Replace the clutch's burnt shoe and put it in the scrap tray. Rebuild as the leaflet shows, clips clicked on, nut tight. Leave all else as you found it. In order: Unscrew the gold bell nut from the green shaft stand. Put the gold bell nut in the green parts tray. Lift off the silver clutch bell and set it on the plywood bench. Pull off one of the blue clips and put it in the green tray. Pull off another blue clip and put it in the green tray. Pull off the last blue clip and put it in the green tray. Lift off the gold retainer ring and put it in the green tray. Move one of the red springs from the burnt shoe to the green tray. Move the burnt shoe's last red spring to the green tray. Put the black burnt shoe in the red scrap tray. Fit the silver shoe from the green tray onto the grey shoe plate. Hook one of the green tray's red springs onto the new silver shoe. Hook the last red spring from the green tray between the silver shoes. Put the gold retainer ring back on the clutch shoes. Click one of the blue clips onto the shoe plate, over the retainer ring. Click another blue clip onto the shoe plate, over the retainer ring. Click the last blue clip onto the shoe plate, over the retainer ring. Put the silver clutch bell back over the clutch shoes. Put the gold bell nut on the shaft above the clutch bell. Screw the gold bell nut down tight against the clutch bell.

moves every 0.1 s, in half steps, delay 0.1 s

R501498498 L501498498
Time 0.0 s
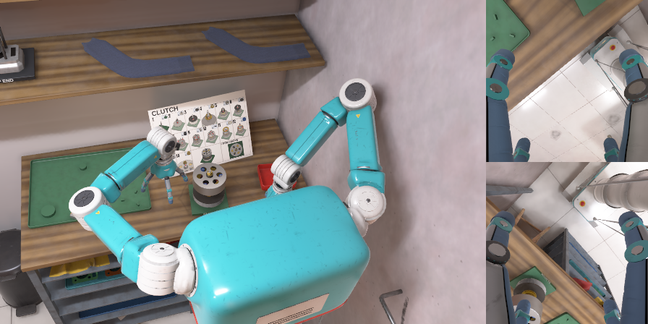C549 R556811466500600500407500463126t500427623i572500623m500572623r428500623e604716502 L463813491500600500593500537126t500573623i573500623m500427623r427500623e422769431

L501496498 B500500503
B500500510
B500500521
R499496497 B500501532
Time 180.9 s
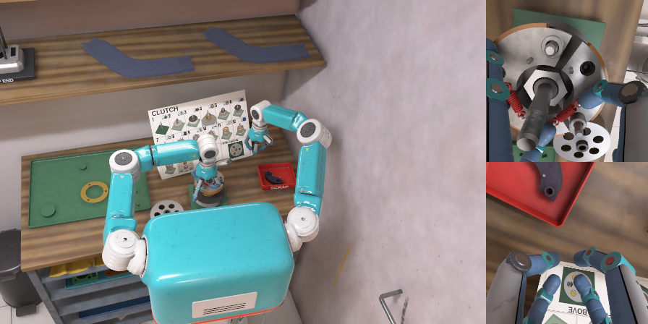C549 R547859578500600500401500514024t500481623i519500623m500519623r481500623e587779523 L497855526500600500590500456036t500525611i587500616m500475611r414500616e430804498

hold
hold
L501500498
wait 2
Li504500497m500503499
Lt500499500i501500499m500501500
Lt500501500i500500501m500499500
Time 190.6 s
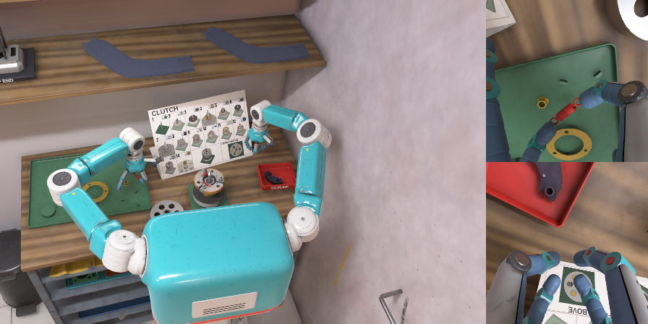C549 R547859578500600500401500514024t500481623i519500623m500519623r481500623e587779523 L432859534500600500571500429036t500525611i587500616m500475611r413500616e386807476

L595442497500530500500
L595440497500530500500
L595440497500528500500
L595444497500528500500
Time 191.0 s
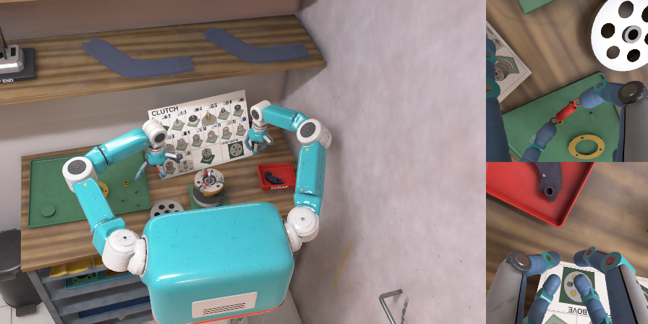C549 R547859578500600500401500514024t500481623i519500623m500519623r481500623e587779523 L453847534500600500553500415036t500525611i587500616m500475611r413500616e397801485

L599454495500530500500
L603468495500528500500
L606482497500528500500
L609492497500528500500
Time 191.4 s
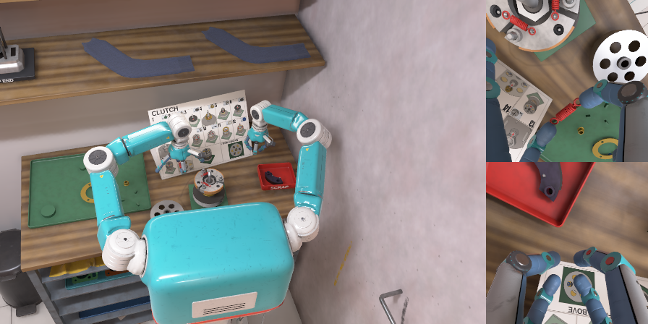C549 R547859578500600500401500514024t500481623i519500623m500519623r481500623e587779523 L474839533500600500534500406036t500525611i587500616m500475611r413500616e413796493

L609496497500530500500
L609500497501528498500
L595516497501522498500
L578532498500516500500
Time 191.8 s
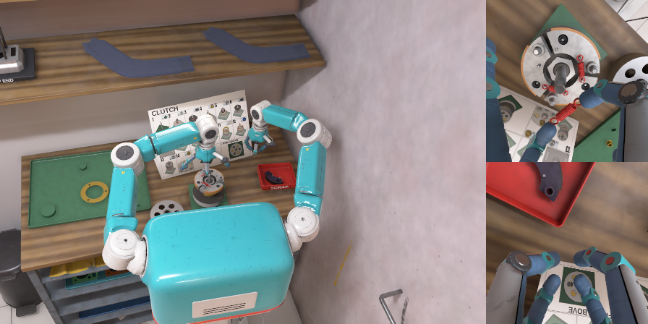C549 R547859578500600500401500514024t500481623i519500623m500519623r481500623e587779523 L498839533500600500514500401036t500525611i587500616m500475611r413500616e433795498

L547538497
L521536497
L505524496
L501506498503500499500
